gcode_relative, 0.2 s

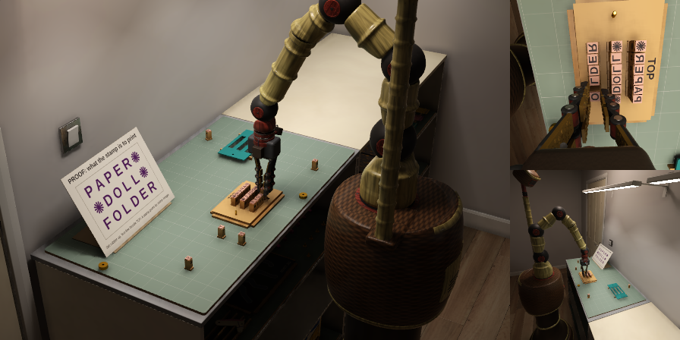R 433 6 984, 0 0 -100, 100 -2 0, 15. Base. Camera -510 1759 2228, 42 -75 -51, -87 -49 0

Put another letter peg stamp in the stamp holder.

G91 G1 X0.4 Y2.0 Z-3.9 A0.0 B0.0 C0.0 S9.5
